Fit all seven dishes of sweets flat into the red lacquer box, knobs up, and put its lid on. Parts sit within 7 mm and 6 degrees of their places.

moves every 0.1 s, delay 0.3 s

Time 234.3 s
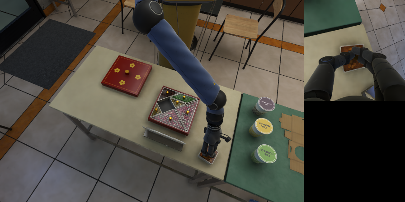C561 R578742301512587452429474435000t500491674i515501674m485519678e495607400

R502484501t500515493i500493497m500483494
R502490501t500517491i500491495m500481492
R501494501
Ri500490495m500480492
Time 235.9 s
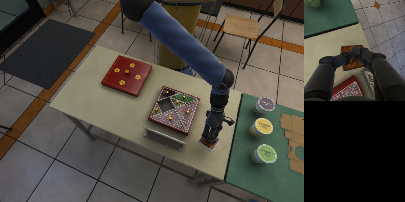C561 R576722318505587450424471442000t500491674i515501674m485519678e486591399

R479500545501509501500
R477499542501509501500
R474499540501508501500
R471499537501508501500
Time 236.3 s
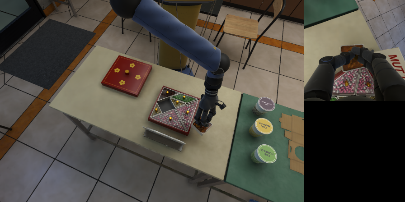C561 R568721338499587450418471451000t500491674i515501674m485519678e478589400

R468500536501509501500
R465500533501509501500
R462500532501508501500
R459500530501508501500
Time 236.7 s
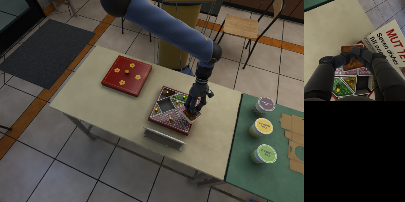C561 R555720355493587451412471461000t500491674i515501674m485519678e469589401

R457500528501509501500
R458502525501508501500
R462506521500507502500
R473509514500505501500
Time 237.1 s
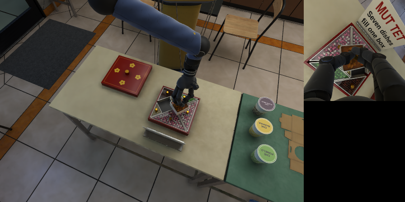C561 R538721368487587453408472472000t500491674i515501674m485519678e458589404

R485511508501503501500
R494509503
R499506502
R501502502
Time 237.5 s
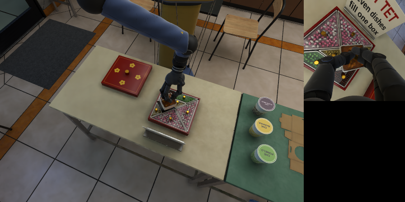C561 R523724375483587454406471480000t500491674i515501674m485519678e447590408

hold
hold
R501501502499500500500
R502505503
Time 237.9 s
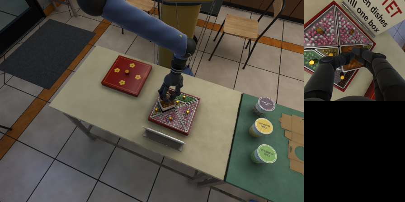C561 R522727376482588455407471480000t500491674i515501674m485519678e447592408

R502509503e500507500
R501510501e502507501
R501509501
R501507501
R501509502
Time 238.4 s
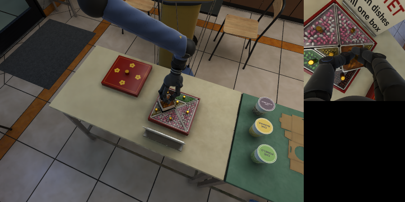C561 R522730376482587454406471480000t500491674i515501674m485519678e448594408

R501511502
R500511501
R500510500
R501508501
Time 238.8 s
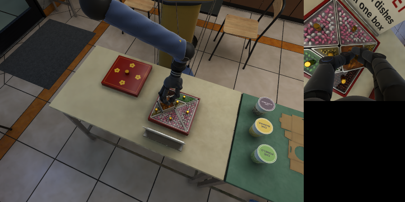C561 R523734376482587455406470481000t500491674i515501674m485519678e449597408

R502505501
R501502501
hold
hold
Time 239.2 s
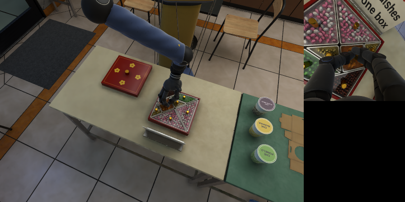C561 R522740376482587454406470481000t500491674i515501674m485519678e449601408

R501502501t500508497i500495498m500489497
Rt500499500i500499500m500499500
Rt500498500i500501500m500501500
R501501501t500497500i500502500m500502500
R501497502t500496501i500504500m500503500
R500492502t500489502i500514501m500507500
R500484502t500479502i500523502m500516499
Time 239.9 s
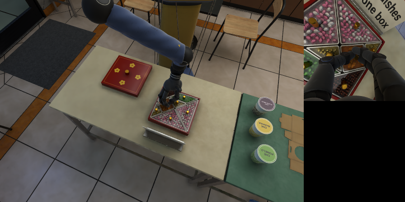C561 R523740376482587454407470481000t500491673i515502675m485521678e449601408

R500477502t500473502i500530503m500522499
R498476504t500473502i500531503m500523500
R495477508500501500500t500482501i500522501m500513500
R486484516500502499500i500513500m500504500
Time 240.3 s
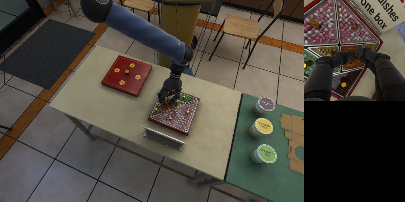C561 R522737376482587454406471480019t500480675i515514676m485528678e448599408

R476490524500503499500m500499500e473492510
R469495531501505498500e469494514
R465497536501505498500t500499500e463499519
R464498537501505498500m500499500e459501522
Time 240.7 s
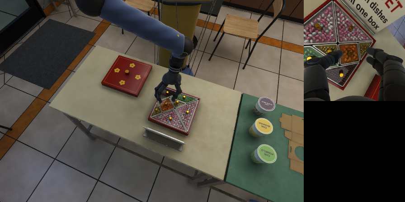C561 R519728380482587455406471482070t500454677i515544678m485548678e443593410

R463498536501505498500e458500525
R463499536502505498500
R463499537502506498500
R463499537501506498500
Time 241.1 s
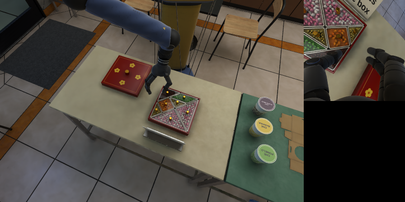C561 R504727394483588456404475488072t500452677i515546678m485547678e428592417

R464499537501505498500
R463499538501505498500e451501544
R464499537501505498500e451501549
R465499537501505497500e449500558
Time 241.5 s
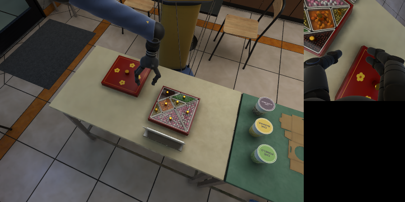C561 R487727410482590459402479495072t500452677i515546678m485547678e410592429

R465499536501505497500
R467502533501504498500
R471504529501504498500
R480507521500503499500e470510555
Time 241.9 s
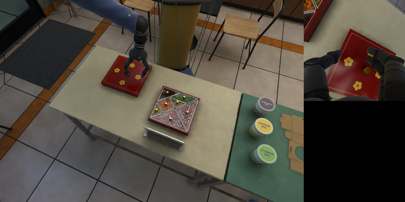C561 R470727426483591462402483503072t500452677i515546678m485547678e390592450

R489509513500502499500e479514544
R496508506e486513531
R500504502e493510520
R501501501
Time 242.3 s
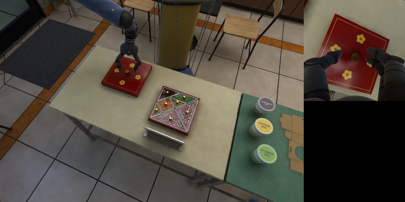C561 R458729438484592464401486508072t500452677i515546678m485547678e374595473

hold
hold
hold
hold
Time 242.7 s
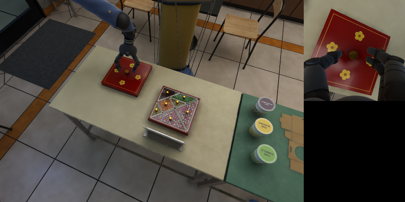C561 R456732439484592464401486509072t500452677i515546678m485547678e371599480

hold
R503499500
hold
R502498501
hold
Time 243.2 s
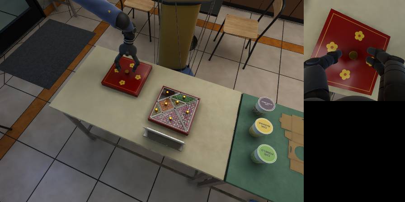C561 R456732439484592464401486509072t500452677i515546678m485547678e371599480

hold
R501508500t500503500i500497500m500497500e497509511
R501517499t500512500i500488500m500488500e496518515
R501515500t500512500m500488500
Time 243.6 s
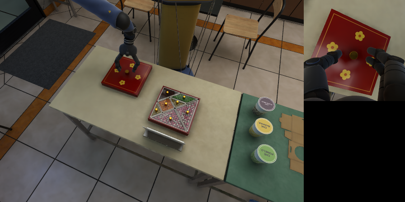C561 R456732439484592464401486509072t500452677i515546678m485547678e371599480

R501509501t500512500i500488500m500488500
R502503501t500512500i500488500m500488500
R502500500t500512500i500488500m500488500
R501499500t500512500i500488500m500487500
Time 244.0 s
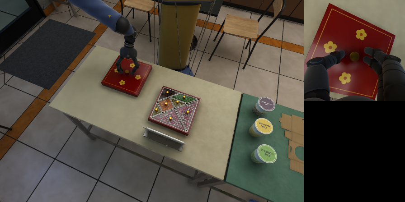C561 R456738439484592464401486509051t500463677i515536678m485537678e371604482

Rt500512500i500488500m500487500
Rt500501499i500499499m500498499
Rt500508495i500496497m500493496
Rt500517491i500491495m500486493
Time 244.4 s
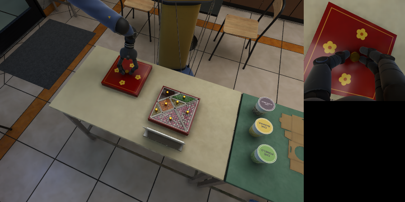C561 R456739439484592464401486509024t500477677i515523678m485524679e371605482

Rt500522490i500487495m500482493
R502497501t500519492
R502495501t500520492i500493498m500478493
R502492501m500478492
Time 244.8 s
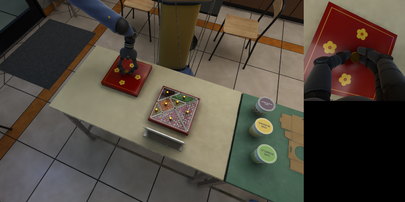C561 R456740439484592464401486509017t500479675i515514675m485524678e371605483

R502489501500500501500t500515495i500498500m500481494
R502485501501500502500t500512495i500500501m500482494
R502480501501500502500t500514494i500498500m500480493
R502478500501500502500t500517493i500496499m500478492
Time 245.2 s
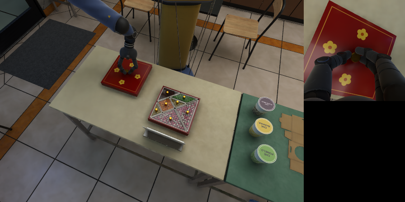C561 R456738439484592464401486509014t500481675i515511674m485525678e371605483

R502480501501500502500t500519491i500494497m500476491
R502484501501500502500
R501488501t500520491i500493497m500475490
R501493501i500495499
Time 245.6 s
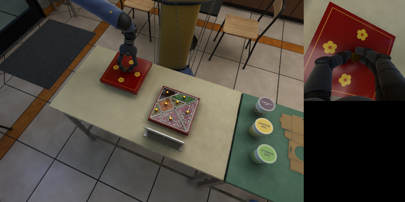C561 R456731438482592465402484508015t500481675i515511675m485525678e372602479

hold
R502497501500500501500
hold
hold
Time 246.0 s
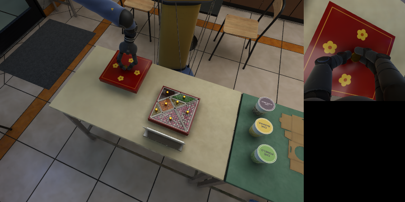C561 R456727438481592466402483508013t500481675i515509674m485525678e373600477

R504494499
R508488496
R517483488e513492475
R527480479e525490457
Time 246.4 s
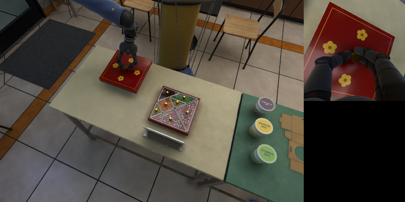C561 R456727438480592466402482508013t500481675i515509674m485525678e374600476

R536482471500501501500e534492444
R541485467e541494442
R543490465t500520492m500474490e543495446
R541495466499500501500e541497454
